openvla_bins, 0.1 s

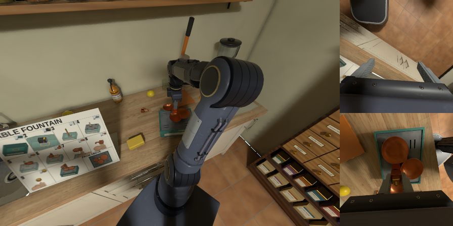R 29 -46 674, -1 67 75, 12 74 -66, 25. L -574 399 214, 0 67 74, -59 60 -54, 110. Base. Head -54 48. Camera 639, 0 -67 -74

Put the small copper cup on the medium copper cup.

128 129 129 128 128 128 0 128 128 128 128 128 128 255 128 128 128 128 128
